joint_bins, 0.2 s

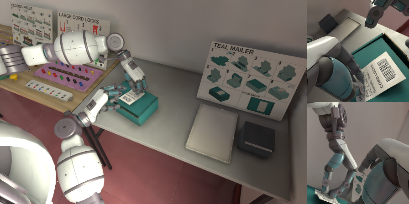R joints 14 10 -49 118 93 74 -106, 550 -19 953, 80 -34 -50, 45 -22 87, 52, tips 21 8 153, 21 106 155, 9 54 93. L joints 76 28 -71 85 93 -68 -55, 670 -32 895, 0 0 -100, 22 98 0, 7, tips 21 -45 153, 30 -72 155, 6 -72 155. Torso joints 523. Base. Camera 109 -414 1548, 59 30 -74, 42 -90 -3

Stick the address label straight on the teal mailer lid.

120 136 129 151 130 129 116 106 128 128 128 128 128 128 128 128 128 128 128 128 128 128 128 128 25 128 128 128 128 128 128 128 128 128 128 128 128 128
